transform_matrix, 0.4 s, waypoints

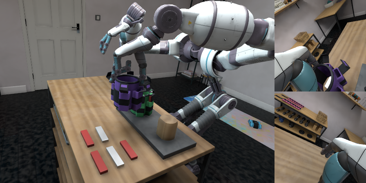R 732 19 259, 0 0 -100, 100 0 0, 119, tips 21 -13 152, 30 130 154, 6 130 155. L 788 455 242, -1 0 -100, -92 39 1, 61, tips 22 -3 154, 21 -114 157, 9 -55 79. Camera 980 1054 463, -34 -86 -39, -94 33 10
right matrix: 0.000 1.000 0.000 0.732 1.000 0.000 -0.001 0.019 -0.001 0.000 -1.000 0.259; gripper: 0.119; thumb: 0.021 -0.013 0.152; index: 0.030 0.130 0.154; middle: 0.006 0.130 0.155
left matrix: -0.395 -0.919 -0.011 0.788 -0.919 0.395 0.002 0.455 0.002 0.011 -1.000 0.242; gripper: 0.061; thumb: 0.022 -0.003 0.154; index: 0.021 -0.114 0.157; middle: 0.009 -0.055 0.079

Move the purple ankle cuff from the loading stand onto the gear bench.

right matrix: 0.000 1.000 0.000 0.732 1.000 0.000 0.000 0.019 0.000 0.000 -1.000 0.259
left matrix: -0.424 -0.906 0.001 0.838 -0.906 0.424 0.004 0.401 -0.004 0.000 -1.000 0.240; gripper: 0.046; thumb: 0.023 -0.027 0.153; index: 0.021 -0.103 0.158; middle: 0.009 -0.055 0.078
